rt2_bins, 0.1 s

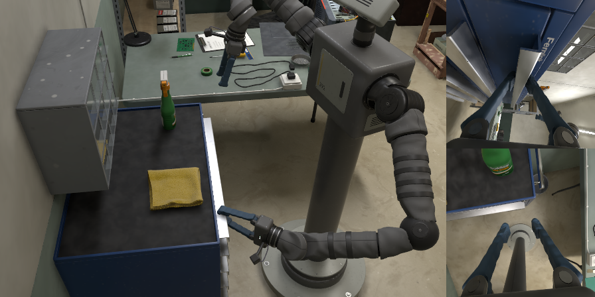R 408 -242 273, 25 -7 -97, -27 -96 0, 52. L 588 191 65, 63 -78 0, -1 0 100, 20. Camera 913 977 1116, -28 -69 -67, -92 38 0

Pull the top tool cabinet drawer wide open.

0 138 142 125 132 128 112 141 123 130 128 128 128 128 255
